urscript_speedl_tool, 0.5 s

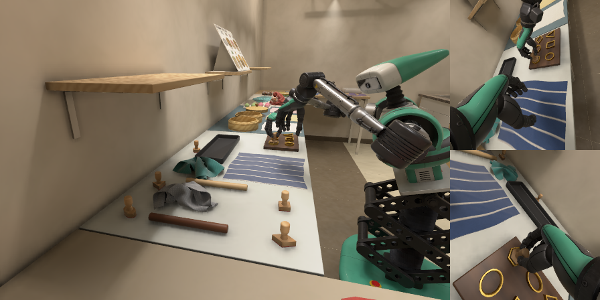R 248 337 1201, -2 100 -1, -99 -2 -15, 15, tips 15 30 124, 21 60 126, 4 61 126, -12 54 122, -28 57 109. L 263 245 944, 0 100 0, 35 0 -94, 57, tips 15 -10 124, 21 -83 125, 4 -83 125, -13 -83 122, -28 -85 110. Base. Camera 406, 0 33 94, 100 0 0

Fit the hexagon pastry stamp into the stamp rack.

speedl(in_tool([-0.001, 0.000, 0.004, 0.00, 0.00, 0.00]), a=5) # right
rq_move(223) # right
set_thumb([0.000, -0.005, 0.001]) # right
set_index([0.000, 0.000, 0.000]) # right
set_middle([0.001, 0.003, 0.001]) # right
set_ring([0.000, 0.000, 0.000]) # right
set_little([0.000, 0.000, 0.000]) # right
speedl(in_tool([0.000, 0.000, 0.000, 0.00, 0.00, 0.00]), a=5) # left
rq_move(102) # left
set_thumb([0.000, 0.000, 0.000]) # left
set_index([0.000, 0.000, 0.000]) # left
set_middle([0.000, 0.000, 0.000]) # left
set_ring([0.000, 0.000, 0.000]) # left
set_little([0.000, 0.000, 0.000]) # left
set_base([0.000, 0.000, 0.000])
